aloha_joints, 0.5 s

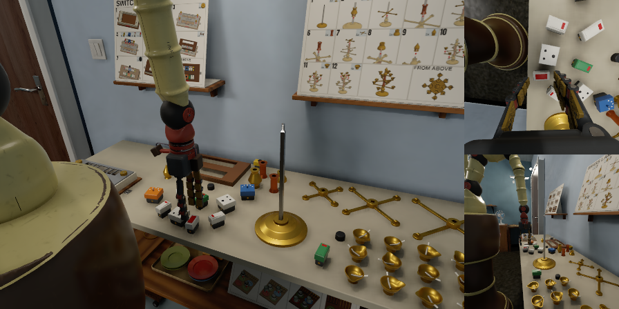R joints 21 18 50 105 1 6 71, 389 -138 84, 0 0 -100, 100 -5 0, 57. Torso joints 342. Base. Camera -246 -476 593, 85 28 -45, 28 -96 -5
[0.371, 0.318, 0.878, 1.832, 0.019, 0.113, 1.231, 0.43, 0.342, 0.000, 0.000, 0.000]

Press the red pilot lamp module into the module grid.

[0.372, 0.391, 0.910, 1.778, 0.029, 0.062, 1.221, 0.43, 0.342, 0.000, 0.000, 0.000]
